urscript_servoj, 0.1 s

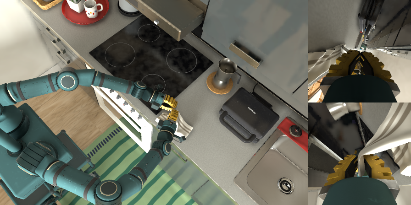R joints -106 -57 -121 93 60 23 141, 657 -418 1006, 89 43 -14, -21 12 -97, 4. L joints -24 89 22 40 75 18 156, 695 -387 994, 40 -89 -21, 22 -12 97, 0. Torso joints 106. Camera 170 -710 2226, 34 30 -89, 71 -71 3
servoj([-1.8424, -0.9942, -2.1171, 1.6212, 1.0488, 0.4090, 2.4529]) # right
rq_move(244) # right
servoj([-0.4257, 1.5573, 0.3904, 0.6949, 1.3028, 0.3146, 2.7153]) # left
rq_move(255) # left
set_torso([0.106])

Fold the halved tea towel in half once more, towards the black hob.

rq_move(238) # right
